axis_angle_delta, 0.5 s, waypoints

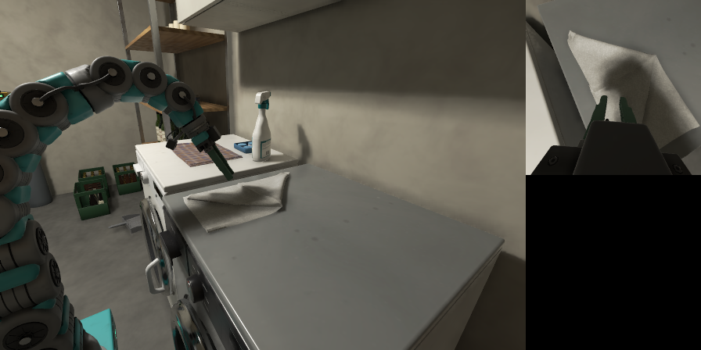R 512 40 910, 46 -26 -85, -52 -85 -2, 23. Camera 233 -537 1155, 53 77 -37, 83 -56 2

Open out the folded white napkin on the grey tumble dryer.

position: -11.7 -0.9 -0.3; rotation: 0.18 0.34 -0.92 12.6
